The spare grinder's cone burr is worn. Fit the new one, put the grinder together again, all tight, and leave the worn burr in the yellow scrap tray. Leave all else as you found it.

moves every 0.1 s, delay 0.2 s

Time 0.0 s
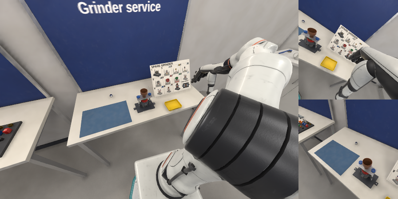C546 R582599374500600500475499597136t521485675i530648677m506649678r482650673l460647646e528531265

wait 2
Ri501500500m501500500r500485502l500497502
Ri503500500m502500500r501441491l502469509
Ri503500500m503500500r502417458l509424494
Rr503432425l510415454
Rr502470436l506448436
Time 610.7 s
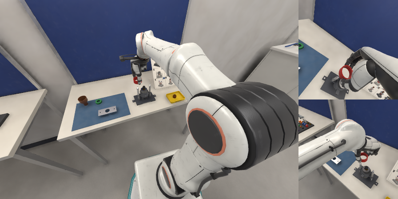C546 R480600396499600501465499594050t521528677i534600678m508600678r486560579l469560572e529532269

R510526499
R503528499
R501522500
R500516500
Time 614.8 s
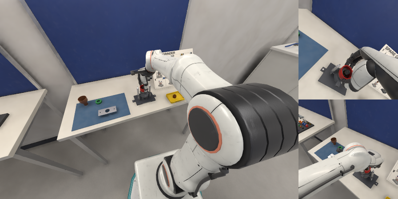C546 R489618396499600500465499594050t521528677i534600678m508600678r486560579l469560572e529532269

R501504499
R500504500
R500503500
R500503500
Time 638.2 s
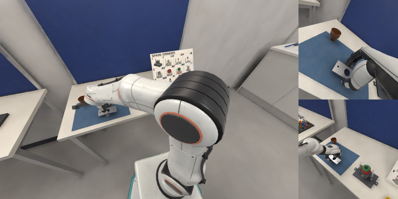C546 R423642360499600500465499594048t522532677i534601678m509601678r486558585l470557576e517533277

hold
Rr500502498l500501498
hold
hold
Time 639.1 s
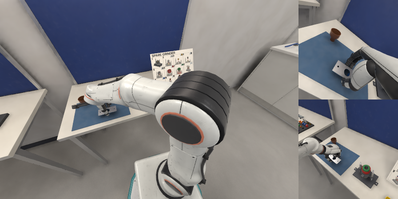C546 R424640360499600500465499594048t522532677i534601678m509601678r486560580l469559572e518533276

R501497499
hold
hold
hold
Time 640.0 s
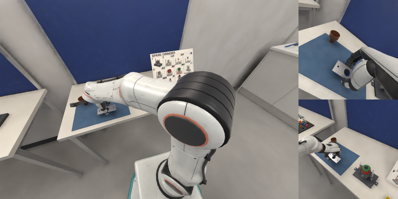C546 R423637360499600500465499594048t522532677i533601678m509601678r486560580l469559572e518533276

R511470507
R518471511
R522472512
R525474512
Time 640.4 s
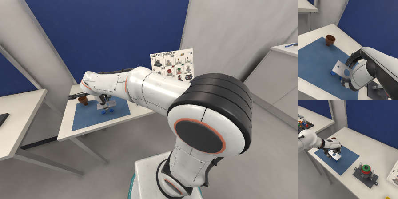C546 R427625362499600501465499594048t522532677i533601678m509601678r486560580l469559572e522532273

R526474514
R526475516
R526474516
R527474515
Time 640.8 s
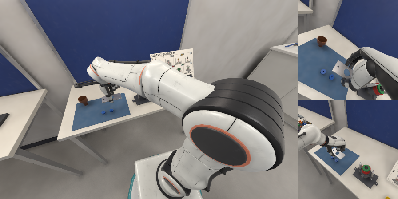C546 R436616367499600500465499594048t522532677i533601678m509601678r486560580l469559572e528532270

R528476515
R529481515
R531486517
R533492517
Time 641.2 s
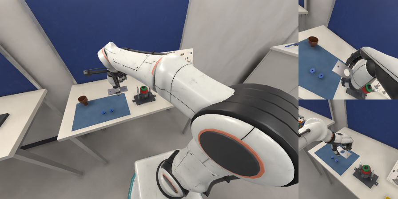C546 R447605374499600500465499594048t522532676i533601678m509601678r486560580l469559572e531532267

R534497517
R533499517
R533499517
R534500516
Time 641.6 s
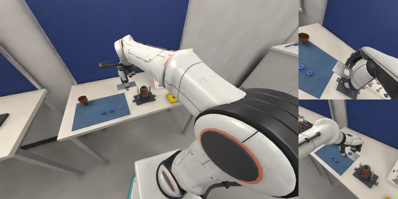C546 R461601382499600500465500594048t522532676i533601678m509601678r486560580l469559572e532532265

R535499516
R536499517
R536501517
R534505516
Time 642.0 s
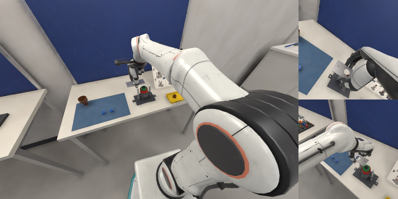C546 R475601389499600500465500594048t522532676i533601678m509601678r486560580l469559572e531532264

R523512511
R513518505
R505518501
R502513500
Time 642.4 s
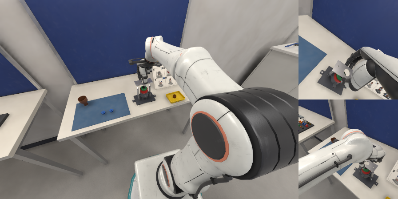C546 R489605396499600500465500594048t522532676i533601678m509601678r486560580l469559572e530532267

R500506499
hold
hold
hold
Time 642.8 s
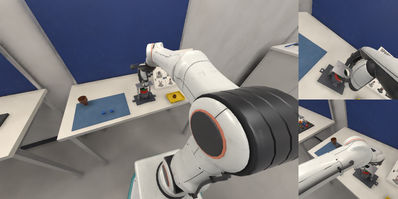C546 R489610396499600500465500594048t522532676i533601678m509601678r486560580l469559572e530532267

hold
hold
hold
R500500499t501525494i499487497m499487496r499501499
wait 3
R500499500
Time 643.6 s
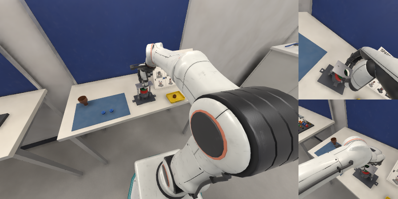C546 R489610396499600500465499594048t521532676i534601678m509601678r485561579l469560572e530532267

R499499501
R498500500
R498500500
hold
hold
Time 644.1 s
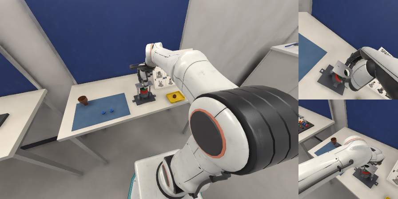C546 R489610396499600500465500594048t521532676i534601678m509601678r485561579l469560572e530532268

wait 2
R500500500
hold
R500501500
R501501500
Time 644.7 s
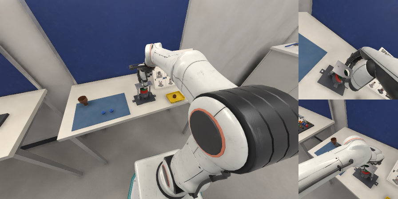C546 R488611396499600500465499594048t521532676i534601678m509601678r485561579l469560572e529532268

R501502500
hold
R500501499
R500502499
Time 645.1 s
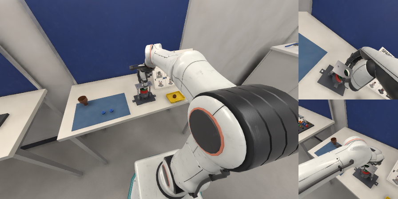C546 R488612397499600500465500594048t521532676i534601678m509601678r485561579l469560572e529532268

R500502500
R500501500
hold
R501500500
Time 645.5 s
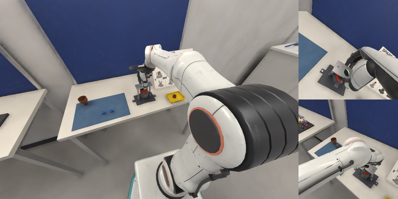C546 R488613397499600500465500594048t521531677i534601678m509601678r485561579l469560572e529532268

R501500500
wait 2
R501500500
hold
R500501499
R500502499
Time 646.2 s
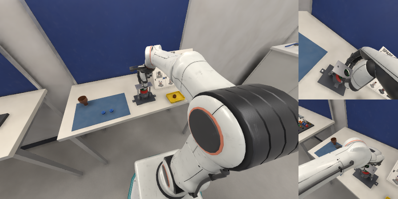C546 R488613397499600500465500594048t521531677i534601678m509601678r485561579l469560572e529532269

R500502500
R501502500
hold
R501502499t503525494i499488498
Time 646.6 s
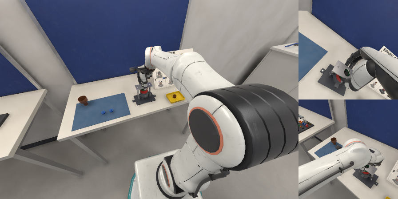C546 R488614397499600500465500594048t521531677i534601678m509601678r485561579l469560572e529532269

R501502499
R501503499
R501502500
R500502500
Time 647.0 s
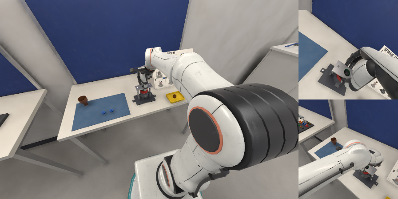C546 R488615397499600500465500594048t522531677i534601678m509601678r485561579l469560572e529532269

hold
R500500499
hold
hold
